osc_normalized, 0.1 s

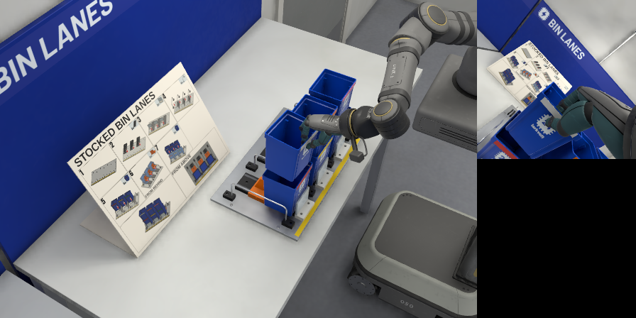R 338 524 256, 35 3 -94, 94 1 35, 0, tips 14 33 104, 17 41 105, 3 41 104. Base. Camera 11 1348 1159, 36 -57 -74, -85 -52 -1

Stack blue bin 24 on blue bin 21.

[0.008, -0.005, -0.005, 0.022, 0.038, -0.024, 1.00, 0.000, 0.000, 0.000, 0.000, 0.000, 0.000, 0.000, 0.000, 0.000, 0.000, 0.000, 0.000]
